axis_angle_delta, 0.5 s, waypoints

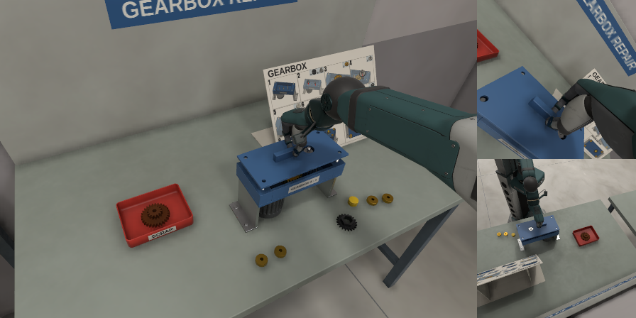R 509 -405 194, -5 -7 -100, 81 -59 0, 3, tips 15 33 124, 16 57 125, 6 45 62. Base. Camera 369 170 699, 32 -65 -69, -88 -47 3

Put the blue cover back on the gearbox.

position: 0.0 0.0 -0.2; rotation: -0.47 -0.81 0.34 0.1; gripper: 0.0; thumb: 0.1 1.2 -0.4; index: 0.2 -1.2 -0.4; middle: 0.0 0.0 0.0
base: 0.0 0.0 0.0
